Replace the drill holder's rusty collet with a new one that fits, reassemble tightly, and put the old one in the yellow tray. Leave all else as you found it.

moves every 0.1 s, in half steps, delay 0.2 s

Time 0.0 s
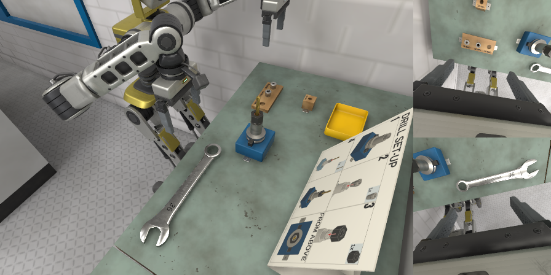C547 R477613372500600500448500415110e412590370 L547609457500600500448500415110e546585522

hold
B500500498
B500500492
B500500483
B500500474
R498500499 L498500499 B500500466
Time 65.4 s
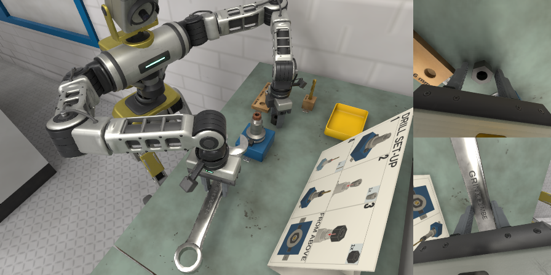C547 R495643335500600499407500538037e424593344 L551677426500600500515500401056e555604496

L499442502e496478507
L497422500e495470506
L495410496e495466503
L491410492
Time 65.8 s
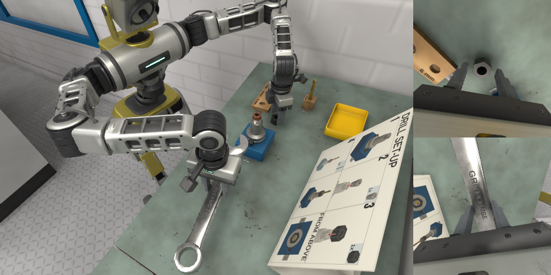C547 R495643335500600499407500538037e424593344 L551668426500600500515500401056e554600498

L487414487
L483418480500504500492
L473424464500522500500
L460432451500540500490
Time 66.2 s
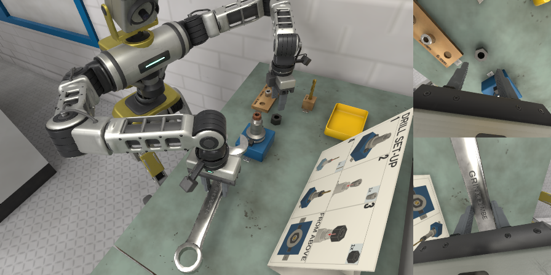C547 R495643335500600499407500538037e424593344 L549650424500600500515500401056e553594495

L446448437500552500500e492462428
L437462426500556500500e487464416
L439472423500552500500
L450480429500546500500
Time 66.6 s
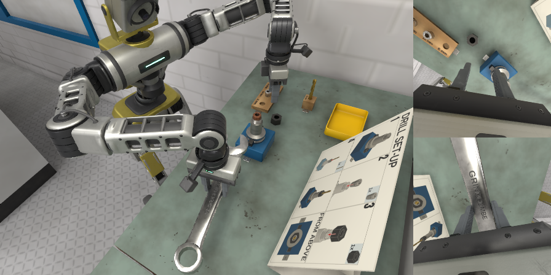C547 R495643335500600499407500538037e424593344 L540637413500600500484500401046e552586481

L466492450500534500500
L478504471499524502500
L484522484499512502500
L486538488
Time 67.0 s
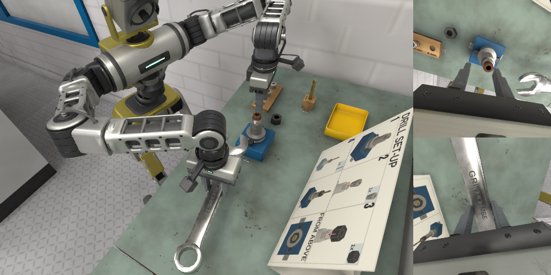C547 R495643335500600499407500538037e424593344 L530633400500600500456501410046e549585468

L492538494
L497530500
L500520503
L499512502500500500469
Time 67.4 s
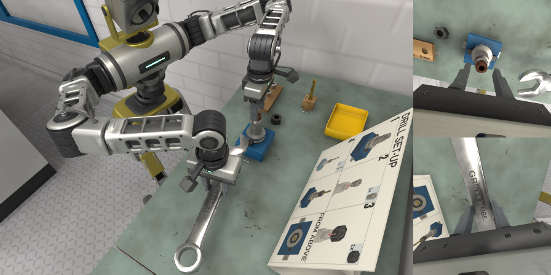C547 R495643335500600499407500538037e424593344 L528640397500600500452500412046e550588466

hold
L500500500
hold
hold
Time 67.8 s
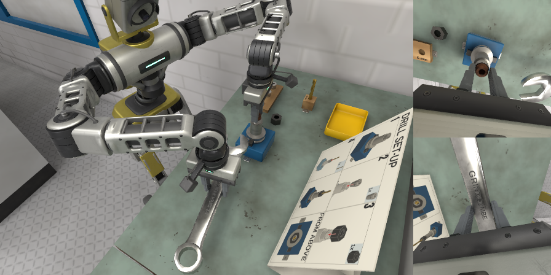C547 R495643335500600499407500538037e424593344 L528642398500600500452500412025e550589466

hold
L500482500e497488503
L503464503e495478506
L512448505
L528446508
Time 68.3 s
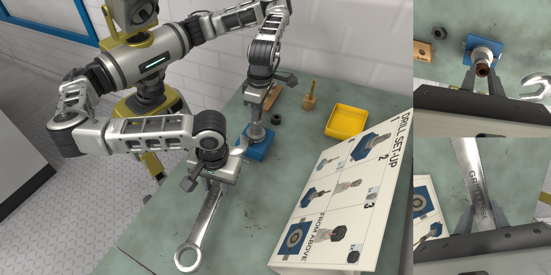C547 R495643335500600499407500538037e424593344 L528641398500600500452500412024e550588466

L559474513498500499500
L588508519498500496500
L603530524498500496500
L606534526498500496500
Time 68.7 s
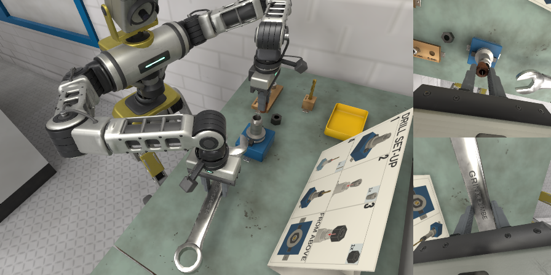C547 R495643335500600499407500538037e423593344 L537633399501600499452500412024e551586471

L607534525498500496500e510520529
L608532520497500495500
L607530519497500495500
L606530523498500496500
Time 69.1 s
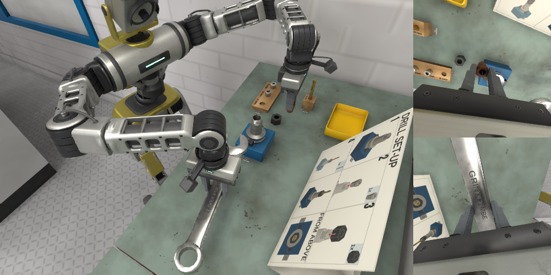C547 R495643335500600499407500538037e423593344 L560640404503600498452500412024e553591478

L604530525498500496500
L600532524500500494500
L601534522498500493500e502516488
L600534521e500518479
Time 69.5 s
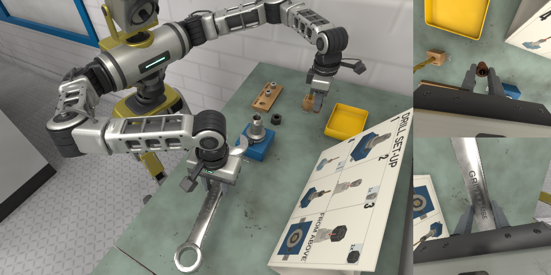C547 R495643335500600499407500538037e423593344 L583647409505600497452500412024e554597478

L600532521497500495500e500520466
L593534520
L564534514498500496500
L533530507
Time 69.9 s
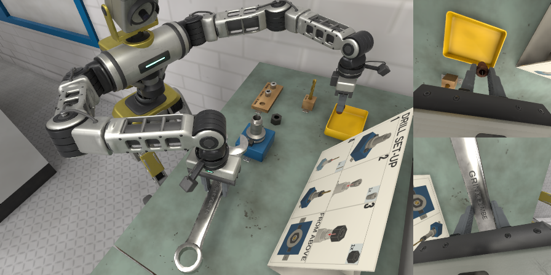C547 R495643335500600499407500538037e423593344 L604654414508600495452500412024e554601471

L513518500
hold
hold
hold
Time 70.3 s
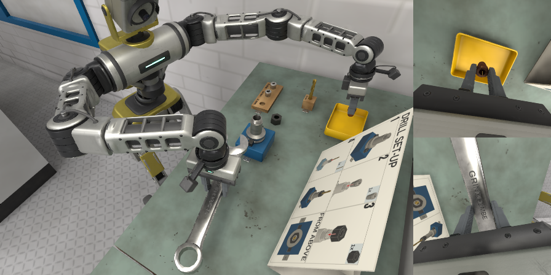C547 R495643335500600499407500538037e423593344 L611660415509599495452500412024e554604468

L500510500
L500524500
L500536500
L497540500
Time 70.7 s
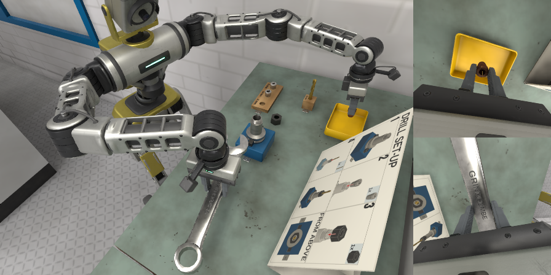C547 R495643335500600499407500538037e423593344 L611661415509599495452500412024e554605468

L497536500
L499526502
L499514502
L499506502500500500516
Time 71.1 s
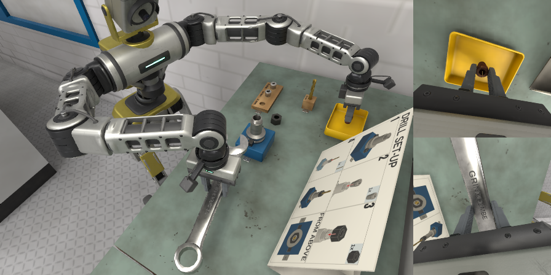C547 R495643335500600499407500538037e424593344 L611669415509599495452500412024e554609468

L499502502
hold
hold
hold
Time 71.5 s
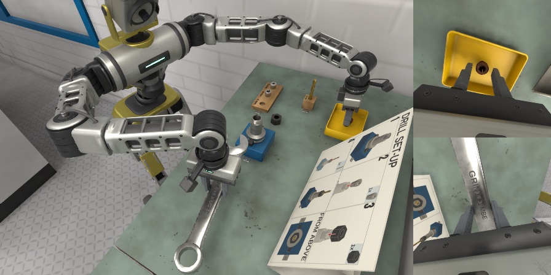C547 R495643335500600499407500538037e423593344 L611671415509599495452500412040e554609468

hold
L502484501
L503466503
L502438501
L497418503
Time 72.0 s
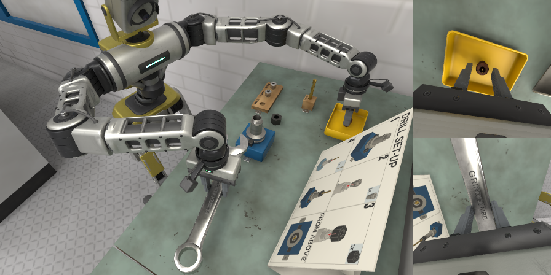C547 R495643335500600499407500538037e424593344 L611669415509599495452500412040e554608468

L491410508e498452514
L482414516500500500505
L464426527
L449440539500500503500
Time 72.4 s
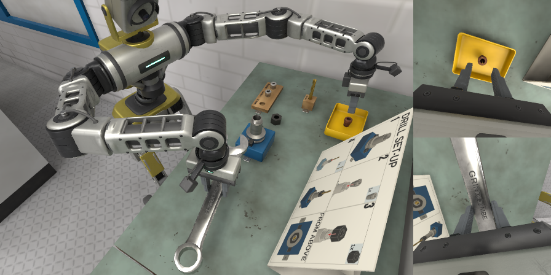C547 R495643335500600499407500538037e424593344 L610654416509599495452500412040e554602470

L431452552502502504500
L416464560503502505500e494486597
L406480565503502505500e489496600
L404492568502502507500e487508593
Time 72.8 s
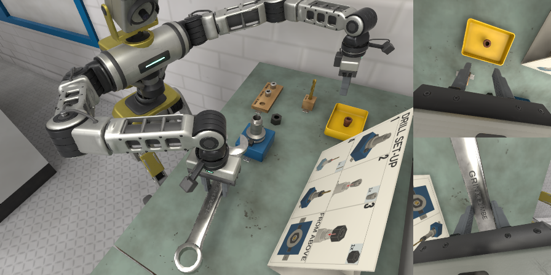C547 R495644335500600500407500538037e424593344 L598640425508600496452500413045e554595491

L405498569502502507500
L408498569503502505500
L409502568503502505500
L409506568502502507500
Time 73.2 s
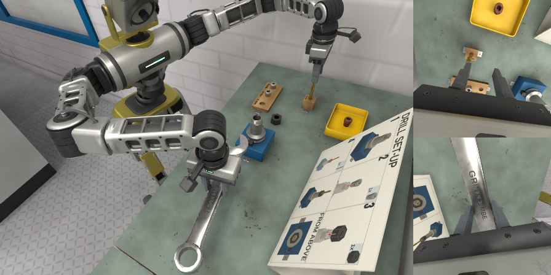C547 R495643335500600500407500538037e424593344 L578638440505600497450500413045e551598510

L411512566504504508500
L412522562
L425544552503502505500
L443566543
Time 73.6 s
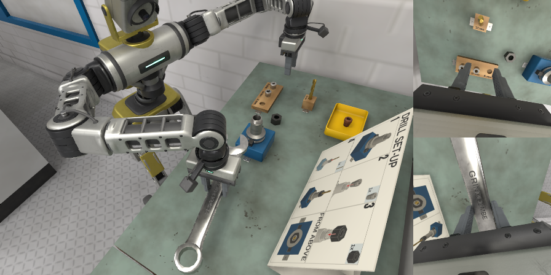C547 R495643335500600500407500538037e424593344 L560639454502600499448500414045e545605525

L468586526
L488592508
L497574500
L498548499
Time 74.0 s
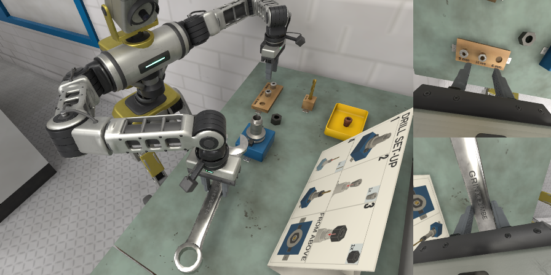C547 R495643335500600499407500538037e423593344 L550654461500600500448500414045e539611532

L498522499
hold
L500500500
hold
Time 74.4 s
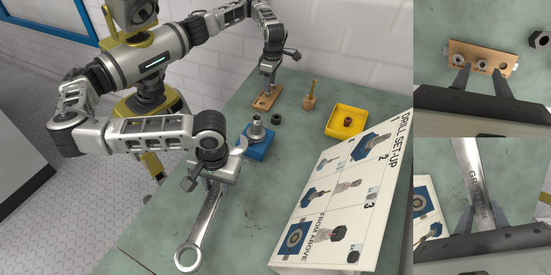C547 R495643335500600499407500538037e423593344 L549663461500600500448500414045e539612532

L500502500
L499516502
L499530504
L499532504
L499526502
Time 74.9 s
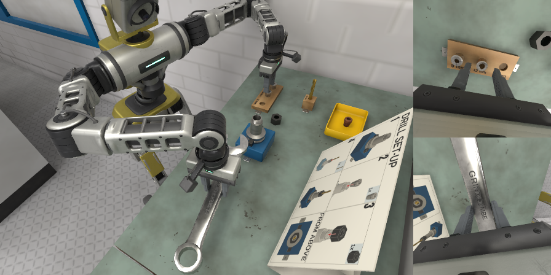C547 R495643335500600499407500538037e423593344 L549667461500600500448500414045e539612533

L499518502
L500510500
hold
hold
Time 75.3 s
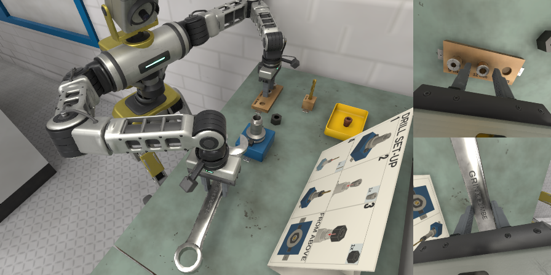C547 R495643335500600499407500538037e423593344 L549671461500600500448500415045e539612533

L500500500500500500470
hold
hold
hold
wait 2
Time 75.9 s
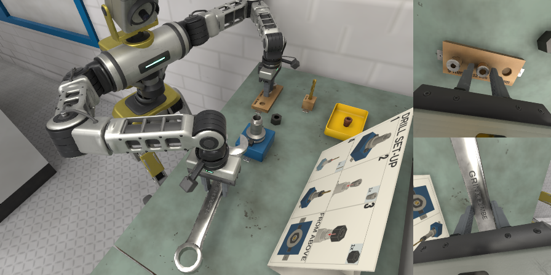C547 R495643335500600499407500538037e423593344 L549671461500600500448500415025e539612533

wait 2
L500484500
L500466497
L496444483
L490432463
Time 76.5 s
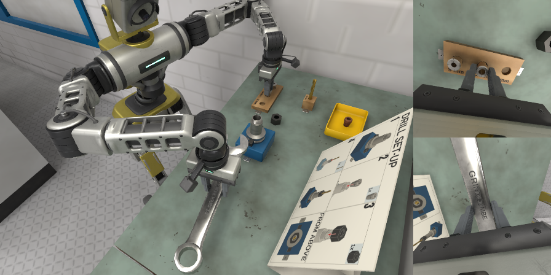C547 R495643335500600499407500538037e423593344 L549669461500600500448500414025e539612533

L480438436500500500500e540462440
L473450414e548450418
L469456403e545444402
L467458402e535444399
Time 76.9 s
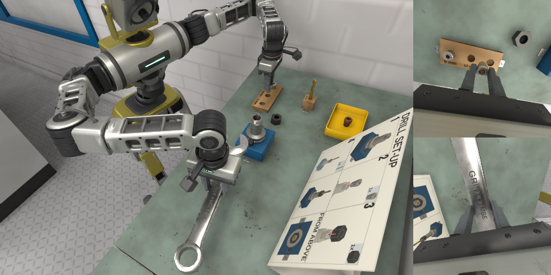C547 R495643335500600499407500538037e424593344 L545655449500600500448500415025e547605520

L468456405
L469456406
L471456407
L471456407
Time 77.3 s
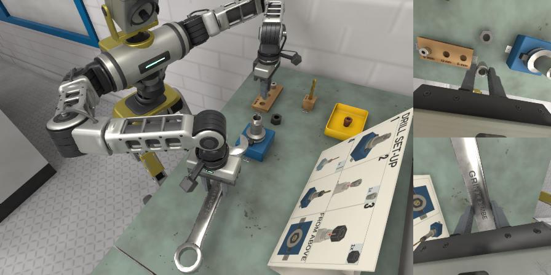C547 R495643335500600499407500538037e424593344 L539646428500600500448500414025e553593499

L469454409
L468454413
L472460422e480468421
L477470431e478474432
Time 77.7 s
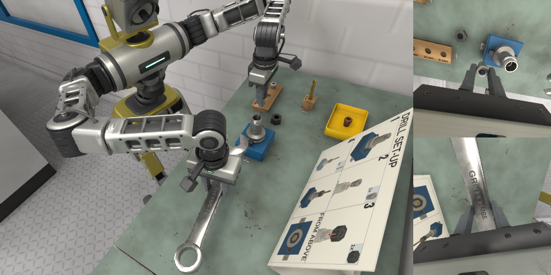C547 R495643335500600499407500538037e424593344 L533637411500600501448500414025e552587483

L486492454
L495512478
L500514494
L500506500
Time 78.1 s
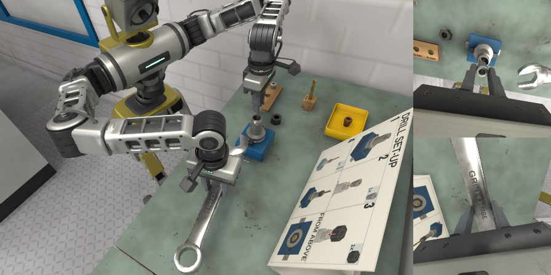C547 R495644335500600499407500538037e424593344 L528633398500600500448500415025e548583468

hold
hold
L499506502
L497514500
L497522500
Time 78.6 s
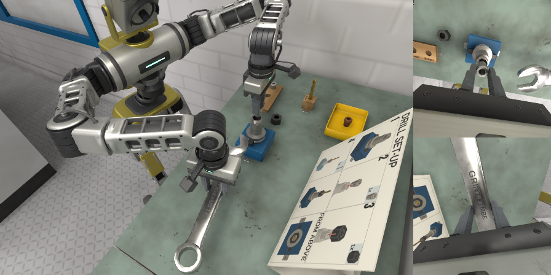C547 R495643335500600499407500538037e424593344 L529635398500600500448500415025e548584467

L499524502
L499522502
L499516502
L499510502
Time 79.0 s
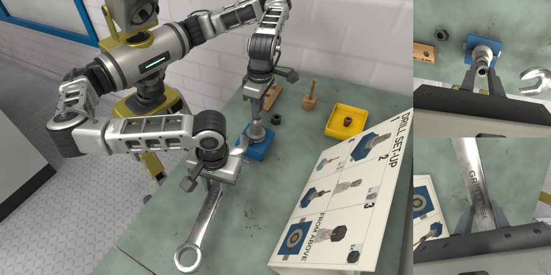C547 R495643335500600499407500538037e424593344 L528640398500600500448500415025e549586467

L500506500500500500521
hold
hold
hold
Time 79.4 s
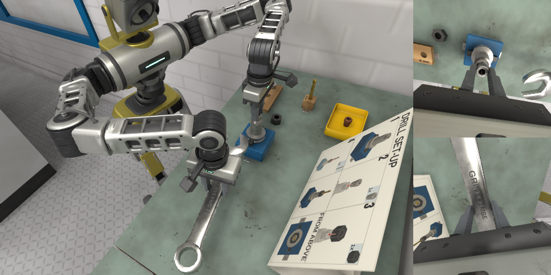C547 R495643335500600499407500538037e424593344 L528642398500600500448500414045e549587467

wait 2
L499484502
L499468504500500500504
L507458511
L516460518500498500508
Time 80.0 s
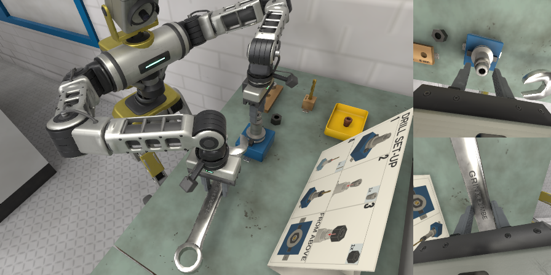C547 R495643335500600499407500538037e424593344 L528640398500600500448500415046e549585467

L521476525500486500500e501486530
L526494532500472500507
L540510552500458500500
L553520571500448500500
